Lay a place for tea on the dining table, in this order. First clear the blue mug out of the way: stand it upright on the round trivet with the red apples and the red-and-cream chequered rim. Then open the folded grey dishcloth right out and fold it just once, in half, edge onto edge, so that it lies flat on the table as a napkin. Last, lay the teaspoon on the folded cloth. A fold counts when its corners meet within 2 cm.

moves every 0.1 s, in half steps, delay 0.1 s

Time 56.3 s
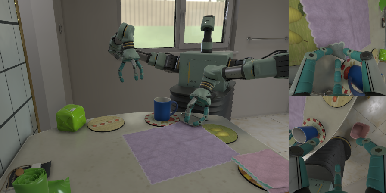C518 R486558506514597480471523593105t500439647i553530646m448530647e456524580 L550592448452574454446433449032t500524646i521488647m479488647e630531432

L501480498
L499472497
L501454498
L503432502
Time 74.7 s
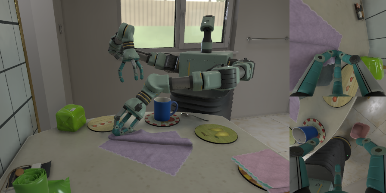C518 R486558506514597480471523593105t500439647i553530646m448530647e456524580 L474593424437567460443426465000t500505648i508497648m493496648e581545448

Lt500515500i511492499m488493499
Lt500518500i513491499m486491499
Li511493501m489493501
Lt500506500
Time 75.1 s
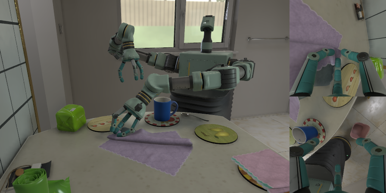C518 R486558506514597480471523593105t500439647i553530646m448530647e456524580 L474593424437567460443426465025t500521647i518490646m482490646e581545448

hold
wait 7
L503486499
L501472498
L503450499
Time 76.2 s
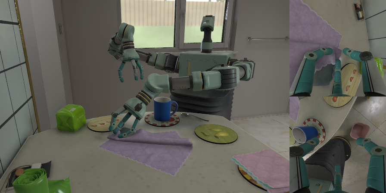C518 R486558506514597480471523593105t500439647i553530646m448530647e456524580 L474592424437567460443426465032t500524647i521488647m479488647e581545448

L510436503
L526428511503498499500
L550432518504494498500
L579448528506490494500
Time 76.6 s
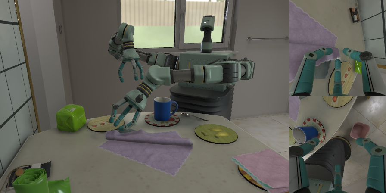C518 R486558506514597480471523593105t500439647i553530646m448530647e456524580 L475583425437567460443426464032t500524647i521488647m479488647e582540448

L605466535507486492500e567440470
L624482541508484491500
L634490545509482489500
L637498547510482487500
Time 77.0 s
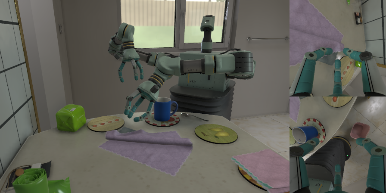C518 R486558506514597480471523593105t500439647i553530646m448530647e456524580 L491578430443571458444429458032t500524647i521488647m479488647e592530443

L637498547510482487500
L639500548510480487500
L640500546510480487500
L640500546510480487500
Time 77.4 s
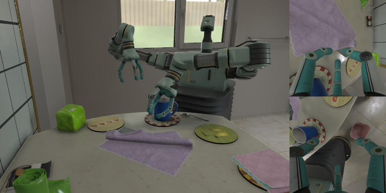C518 R486558506514597480471523593105t500439647i553530646m448530647e456524580 L512578437451576457444435448032t500524647i521488647m479488647e605523440

L634500545509482489500
L602500535508486491500
L562498521
hold
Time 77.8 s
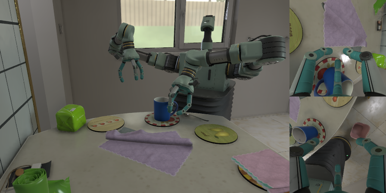C518 R486558506514597480471523593105t500439647i553530646m448530647e456524580 L532578444459580456446440441032t500524647i521488647m479488647e616518438

hold
hold
hold
L491510476499502502500t500502500i501499500m498499500
L479524453497506505500e504530489
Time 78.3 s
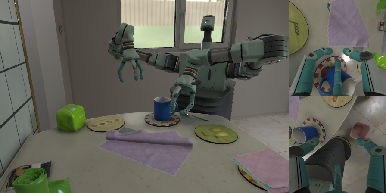C518 R486558506514597480471523593105t500439647i553530646m448530647e456524580 L534578444461581456446441440032t500524647i521488647m479488647e618517438

L473538435495508504500
L473542435495508504500
L476544446
L482544459
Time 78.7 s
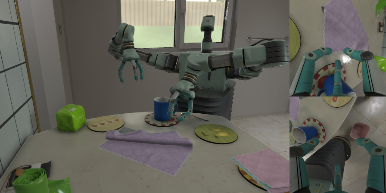C518 R486558506514597480471523593105t500439647i553530646m448530647e456524580 L530582437459580456445440442036t500526647i522487647m477487647e618522436

L489534475
hold
L500504496499500502500
hold
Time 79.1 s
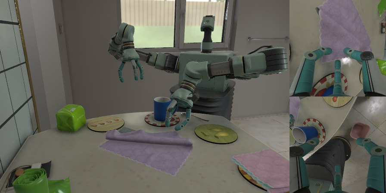C518 R486558506514597480471523593105t500439647i553530646m448530647e456524580 L527589431457579456445439443036t500526647i522487647m477487647e618527435

hold
L502498501
hold
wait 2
L500498500
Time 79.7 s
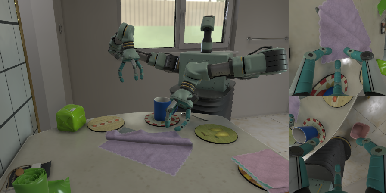C518 R486558506514597480471523593105t500439647i553530646m448530647e456524581 L527589431457579456445438444036t500526647i522487647m477487647e618528435

hold
hold
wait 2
L503514502
L505532503
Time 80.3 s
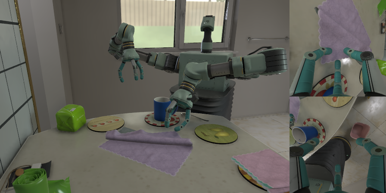C518 R486558506514597480471523593105t500439647i553530646m448530647e456524580 L527589430457579456445438444036t500526647i522487647m477487647e617528435

L505538503
L503530502
L502518501
hold
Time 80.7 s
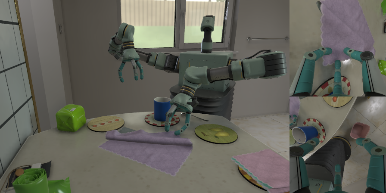C518 R486558506514597480471523593105t500439647i553530646m448530647e456524580 L527594431457579456445438444036t500526647i522487647m477487647e617531434

hold
Li501499500
L503500499
hold
Lt500497500i498500501m502500501
L505500499t500496499i496501499m504501499
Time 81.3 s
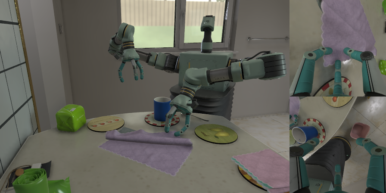C518 R486558506514597480471523593105t500439647i553530646m448530647e456524580 L527595431457579456445438444035t500526647i522488646m478488646e617532434

L505502499i498500500m502500500
Lt500498499i498500499m502501499
L506502501t500495498i495502498m506503498
L505502503t500496501i497501501m503501501
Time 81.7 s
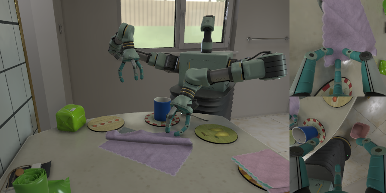C518 R486558506514597480471523593105t500439647i553530646m448530647e456524580 L527596431457579456445438444029t500522646i520490646m480490646e617532434

L505502503
L505500503t500498501i499500502m502500502
L505502503t500495500i497500501m503501501
Lt500495500i496501501m504501501
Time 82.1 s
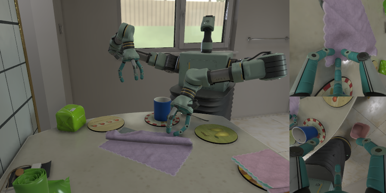C518 R486558506514597480471523593105t500439647i553530646m448530647e456524580 L528596431457579456445438444019t500518647i516492646m484492646e617532434

L505504503t500495500i496501500m505501500
Lt500495500i496501500m505501500
L505504503i496501500m504501500
Lt500499499i499499500m502499499
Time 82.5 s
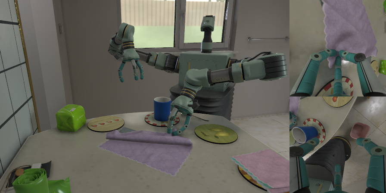C518 R486558506514597480471523593105t500439647i553530646m448530647e456524580 L528596431457579456445438444007t500511647i511495646m489496646e617532434

Lt500496498i494501498m506502497
Lt500492496i491503495m510504495
Lt500491496i490504495m511505495
Lm510504495
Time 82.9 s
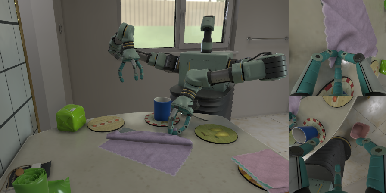C518 R486558506514597480471523593105t500439647i553530646m448530647e456524580 L528597432457579456445438444001t500509646i509497645m492497645e617533434

L503498502
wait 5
L502496501
L501478498500494500500
L500458496497488501500
L498432492496480502500
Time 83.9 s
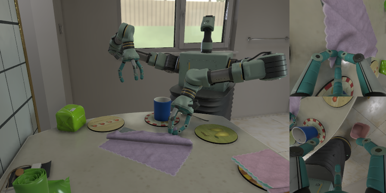C518 R486558506514597480471523593105t500439647i553530646m448530647e456524580 L528596432457579456446438443001t500508646i509497645m492497645e617532434

L495418485495474504500
L492408474495468504500
L490408466495466504500
L491428472496474502500
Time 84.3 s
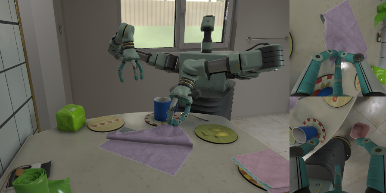C518 R486558506514597480471523593105t500439647i553530646m448530647e456524581 L527583428463577448455436437001t500508646i509497645m492497645e615525436

hold
hold
hold
L503496499
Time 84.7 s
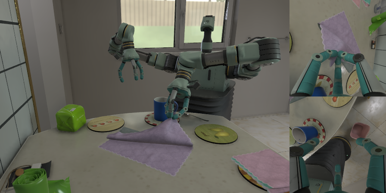C518 R486558506514597480471523593105t500439647i553530646m448530647e456524580 L526577425467576444461435434001t500508646i509497645m493497645e612520439

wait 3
L494474478496488502500
L485452454493476503500e470474519
L477440428492464505500
L474446415491460504500
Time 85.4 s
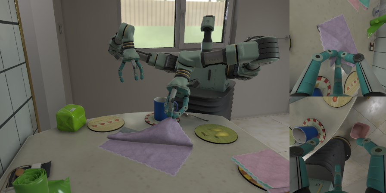C518 R486558506514597480471523593105t500439647i553530646m448530647e456524580 L525574422470575441465434434001t500508646i509497645m493497645e611518440

L472462406491458504500
L470484401491456504500
L470510401491456504500
L472532406490456501500
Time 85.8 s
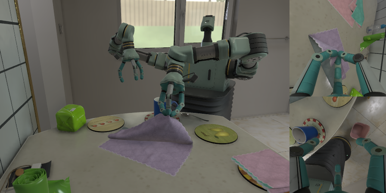C518 R486558506514597480471523593105t500439647i553530646m448530647e456524580 L521567408482572433482431430001t500508646i509497645m493497645e601516444

L476554416490456501500
L477566428490460501500
L486554452492470502500
L495532474
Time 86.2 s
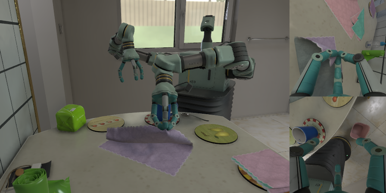C518 R486558506514597480471523593105t500439647i553530646m448530647e456524580 L517574393499569428499428431001t500508646i509497645m493496645e587525448

hold
hold
hold
hold
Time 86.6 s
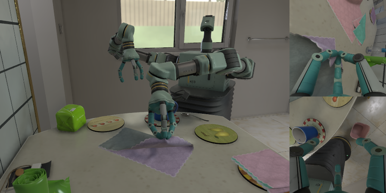C518 R486558506514597480471523593105t500439647i553530646m448530647e456524580 L516578390504567426504426433001t500508645i509497645m493496645e582530450

hold
hold
L503498502
L505498503
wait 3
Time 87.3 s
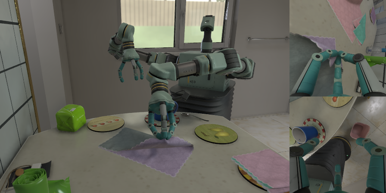C518 R486558506514597480471523593105t500439647i553530646m448530647e456524580 L516579390504567426504426433001t500508645i509497645m493496645e582530450

hold
L501520491500496500500
L499540483500494500500
L499556483500494500500
L499554486
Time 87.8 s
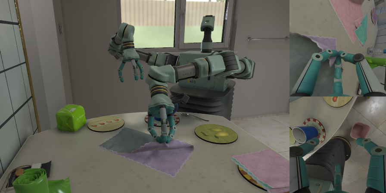C518 R486558506514597480471523593105t500439647i553530646m448530647e456524580 L516582389506567426505426433001t500508645i509497645m493496645e581532451

L501550491498498499500
L501544494
L503532499
hold
